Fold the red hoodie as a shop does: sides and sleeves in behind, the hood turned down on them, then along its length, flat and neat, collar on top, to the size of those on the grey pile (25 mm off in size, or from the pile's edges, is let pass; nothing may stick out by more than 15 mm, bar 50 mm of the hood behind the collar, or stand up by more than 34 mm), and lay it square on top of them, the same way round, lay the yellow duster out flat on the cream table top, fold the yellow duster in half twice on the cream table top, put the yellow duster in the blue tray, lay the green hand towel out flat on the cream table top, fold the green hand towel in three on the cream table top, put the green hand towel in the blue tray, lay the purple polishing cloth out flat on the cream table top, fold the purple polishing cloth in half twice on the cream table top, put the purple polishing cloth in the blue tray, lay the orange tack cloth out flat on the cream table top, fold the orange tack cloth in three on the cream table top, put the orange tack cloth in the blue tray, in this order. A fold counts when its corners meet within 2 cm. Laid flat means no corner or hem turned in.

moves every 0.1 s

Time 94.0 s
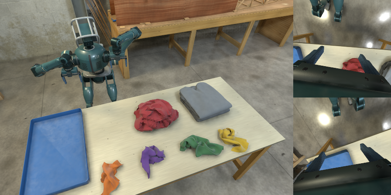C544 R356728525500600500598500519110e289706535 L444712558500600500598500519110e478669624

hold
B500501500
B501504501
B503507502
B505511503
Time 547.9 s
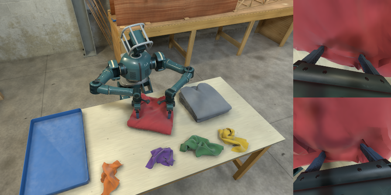C544 R484776488500600501504501400109e409712492 L546778489501600500496500600109e589721549

R500503489499491501500 L500503510501491500500
R501503488500491500500 L499504511501491500500
R501503488500491500500 L498504511500491500500
R501503489499490500500 L499503511500491500500
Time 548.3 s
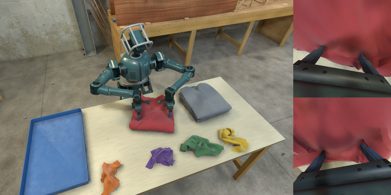C544 R484776484500600501517501402109e410713492 L545778493500600500482500598109e592721552

R502503489499490500500 L498503511500491500500
R502504489500491500500 L497504511500491500500
R503503489500491500500 L498504510500491500500
R503503489499491500500 L497504510501491500500
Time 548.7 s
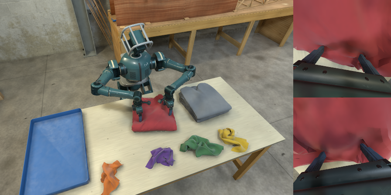C544 R485776479500600501531501405109e412714491 L545778497500600500469500595109e593721554

R503503489499491500500 L496503510501491500500
R504503489499491500500 L496503510500491500500
R504503490499491500500 L496504511500491500500
R504503490500490500500 L496504510500491500500
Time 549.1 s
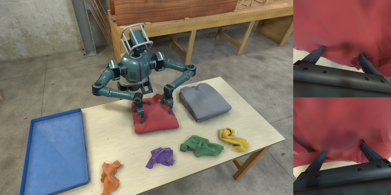C544 R487776476499600501544501410109e413715491 L543778501500600500456500590109e595721555

R505504489500490500500 L495503510500491500500
R505504490499491500500 L494503510501491500500
R504503492499493500500 L495504507501493500500
R503503495
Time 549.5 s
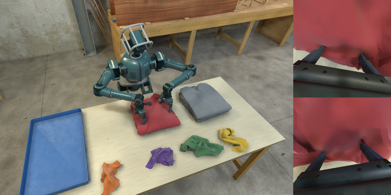C544 R488777472499600501554501416109e416716490 L541778504500600501446499584109e595721556

hold
L499503501
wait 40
B499500500
hold
hold
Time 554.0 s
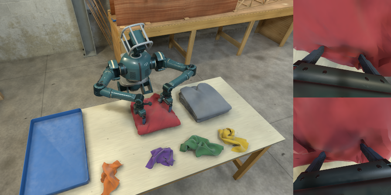C544 R488777472499600501554501416109e416716491 L541778504500600501446499584109e595721557

B499500500
B498500500
B498500500
B498500500
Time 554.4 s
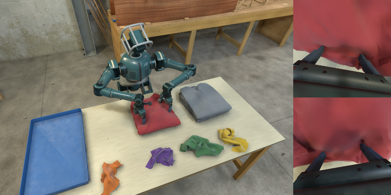C544 R488777473499600500554501416109e416716491 L541778505500600501446499584109e595721557

B497500500
B497500500
B497500500
B497500500
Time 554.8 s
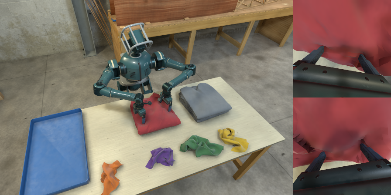C544 R488777474499600500554500416109e416716492 L541778506500600501446499584109e595721558

B496500500
B496500500
B496500500
B495500500
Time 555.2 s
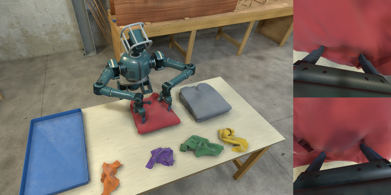C544 R487777475499600500554500416109e415716494 L540778508500600501445499584109e594721560

B495500500
B495500500
B495500500
B495500500
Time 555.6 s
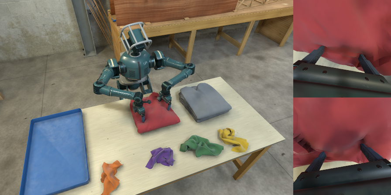C544 R487777477499600500554500416109e414716496 L539778509500600501445499584109e593721562

B495500500
B495500500
B495500500
B495500500
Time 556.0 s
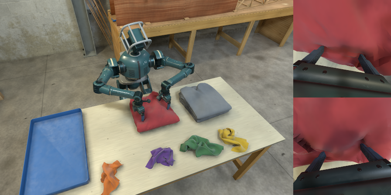C544 R486777479499600500554500416109e414716498 L539778512500600501445499584109e593721564

B495500500
B494500500
B494500500
B495500500
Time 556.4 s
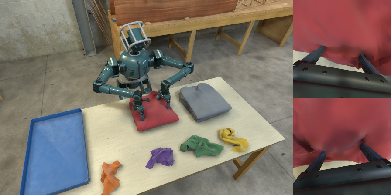C544 R485777482499600500554500416109e413716501 L538778514500600501445499584109e592721567

B495500500
B495500500
B495500500
B496500500
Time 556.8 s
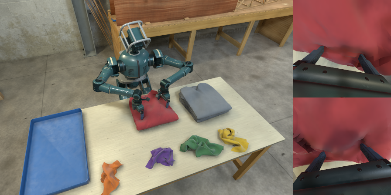C544 R484777484499600500554500416109e412716503 L537778516500600501445499584109e591721569

B496500500
B496500500
B496500500
B496500500
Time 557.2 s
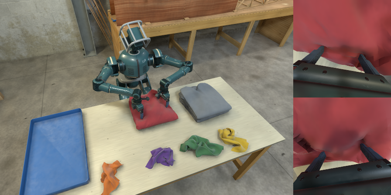C544 R484777486499600500554500416109e412716504 L536778518500600501445499584109e591721570

B496500500
B496500500
B497500500
B497500500
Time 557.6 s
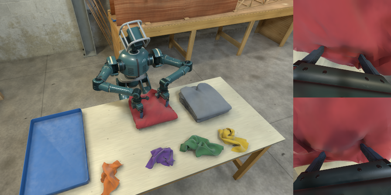C544 R483777487499600500554500416109e411716506 L536778520500600501445499584109e590721572

hold
B498500500
hold
B498500500
